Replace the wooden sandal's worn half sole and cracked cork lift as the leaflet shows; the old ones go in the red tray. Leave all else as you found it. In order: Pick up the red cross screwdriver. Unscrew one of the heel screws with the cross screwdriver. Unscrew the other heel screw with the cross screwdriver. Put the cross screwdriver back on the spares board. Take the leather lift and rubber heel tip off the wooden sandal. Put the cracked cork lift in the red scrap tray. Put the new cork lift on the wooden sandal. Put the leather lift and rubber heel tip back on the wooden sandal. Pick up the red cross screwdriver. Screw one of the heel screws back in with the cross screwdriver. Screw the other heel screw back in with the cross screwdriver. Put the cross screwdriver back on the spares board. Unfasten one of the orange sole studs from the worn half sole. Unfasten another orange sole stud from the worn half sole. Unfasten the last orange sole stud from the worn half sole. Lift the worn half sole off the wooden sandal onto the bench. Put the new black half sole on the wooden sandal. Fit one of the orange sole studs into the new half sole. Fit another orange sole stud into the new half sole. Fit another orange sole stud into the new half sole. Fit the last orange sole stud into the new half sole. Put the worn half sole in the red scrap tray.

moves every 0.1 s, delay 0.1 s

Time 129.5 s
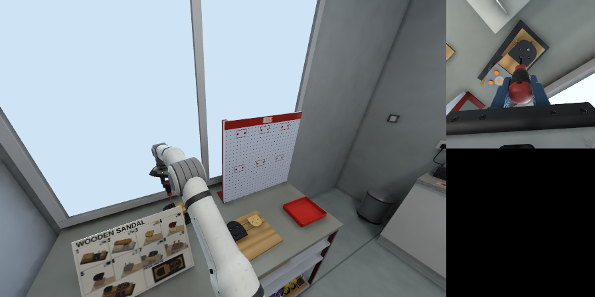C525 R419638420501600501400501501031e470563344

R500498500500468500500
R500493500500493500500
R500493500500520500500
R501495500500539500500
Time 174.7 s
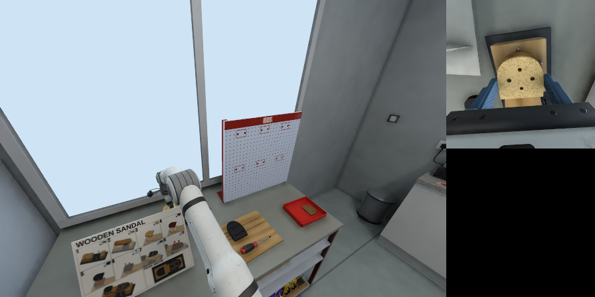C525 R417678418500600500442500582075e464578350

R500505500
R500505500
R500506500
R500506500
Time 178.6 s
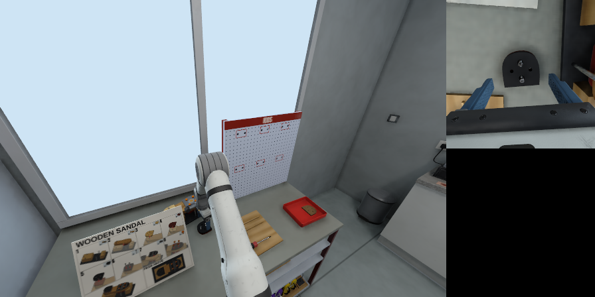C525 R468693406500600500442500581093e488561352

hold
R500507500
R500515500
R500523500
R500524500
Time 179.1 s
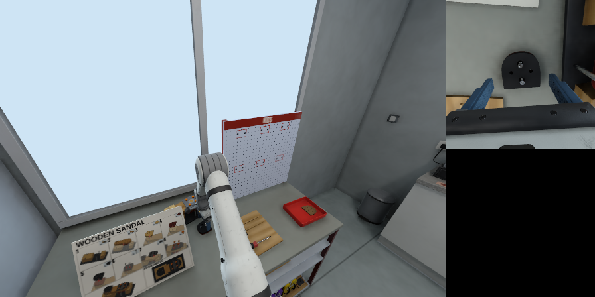C525 R468696406500600500442500581093e487563354

R500521500
R500516500
hold
R500503499
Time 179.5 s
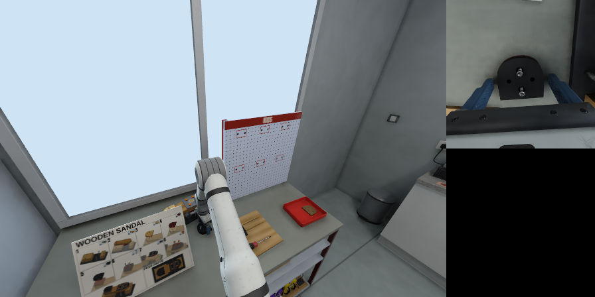C525 R468705406500600500442500582093e486569357

hold
R500500500500500500460
R500499500500500500460
R500499500500500500460
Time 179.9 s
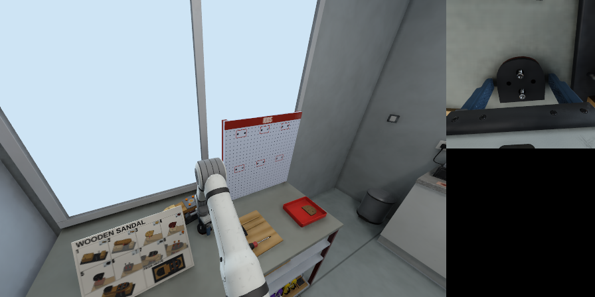C525 R468706406500600500442500582093e486570357

R500499500500500500460
R500500500500500500460
R500500500500500500490
R500500500500500500490
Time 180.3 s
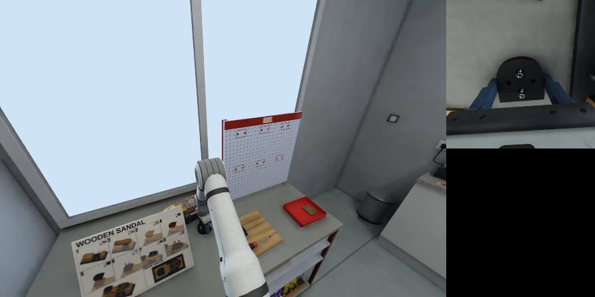C525 R468705406500600500442500581075e486570357

R500500500500500500490
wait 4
R500491500
R500479500
R496464502
R492454505
R485446510
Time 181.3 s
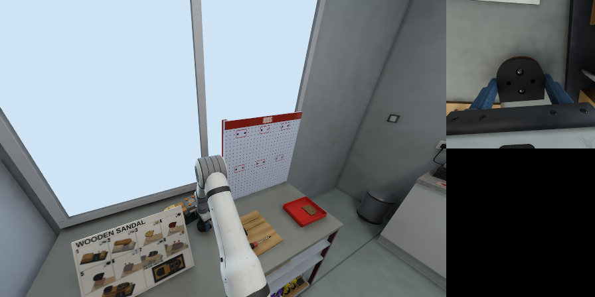C525 R468698406500600500442500582075e487565354

R478443514
R467450518
R457462523
R447478525
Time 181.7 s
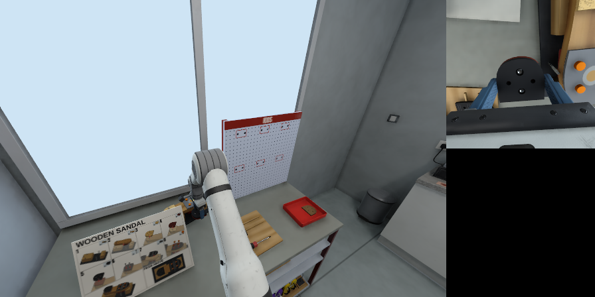C525 R459677412500600500442500582075e486556348

R442489524
R438497516
R437499509
R444502499
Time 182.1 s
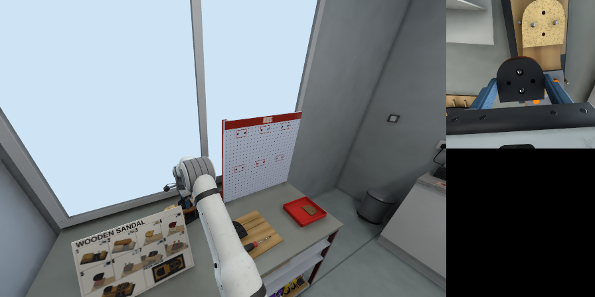C525 R436670420501600499442501582075e475566349

R455504492
R472508490
R485511494
R496509497
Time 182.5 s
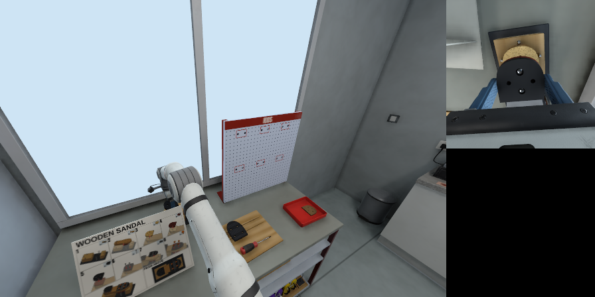C525 R418672419501600500442501581075e465575349

hold
hold
hold
R500500500
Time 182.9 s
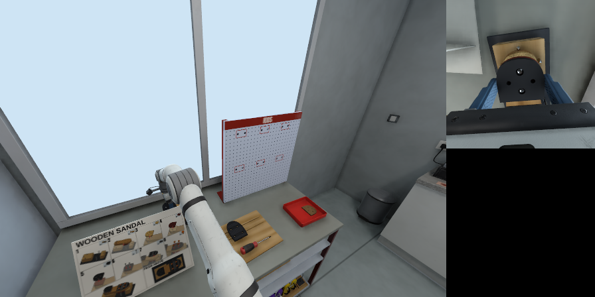C525 R416674418500600500442500582075e465576349

R500501500
R500502500
R501503500
R501504500
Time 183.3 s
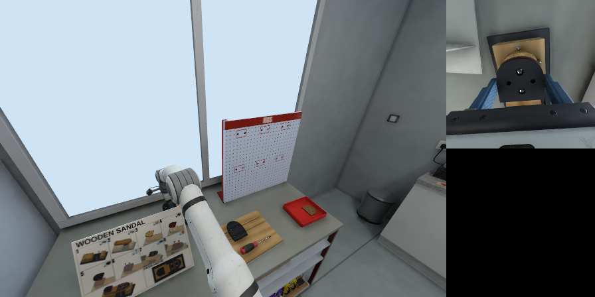C525 R416675418500600500442500582075e464576349

R501505500
R500506500
R500506500
R500506500
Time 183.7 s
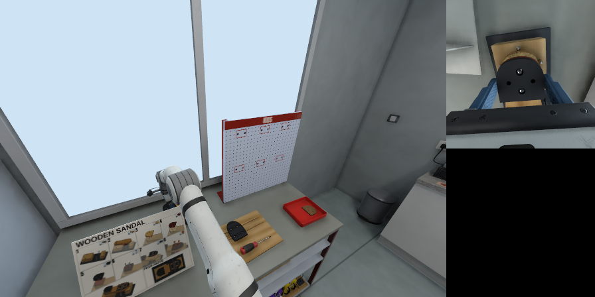C525 R417677418500600500442500582075e464577350

R500506500
R500506500
R500505500
R500505499
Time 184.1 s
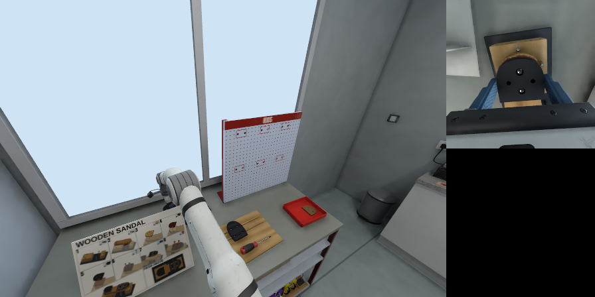C525 R417680418500600500442500582075e464579350

R500505499
R500504499
hold
hold
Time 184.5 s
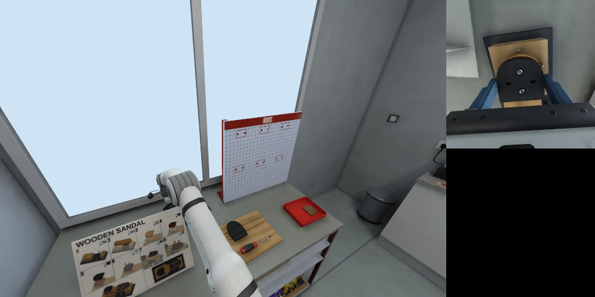C525 R416681418500600500442500582075e463580351

R500501500
R500500500500500500518
hold
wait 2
R501498500
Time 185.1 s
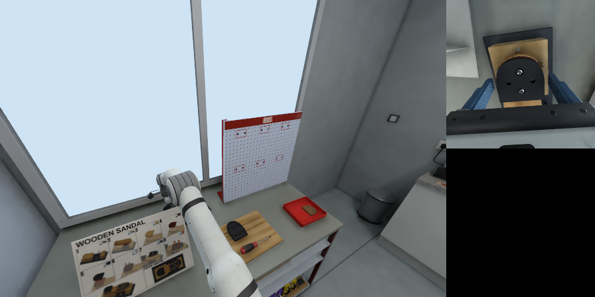C525 R416681418500600500442500582093e464580350

R501489500
R503480501500500500460
R514476506501500499460
R529480511501501498460
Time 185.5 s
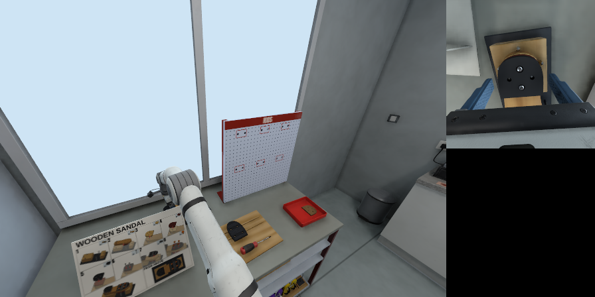C525 R417677418500600500442500582093e464577350

R547491514502502497466
R559501512502502497500
R565506504503502496500
R567506496503502495500
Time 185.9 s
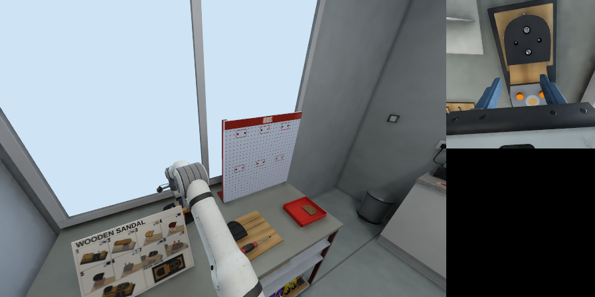C525 R433673423504600502444500583059e472570351

R566506487503502495500
R565507481503502495500
R562509475503502495500
R560510472503502494500
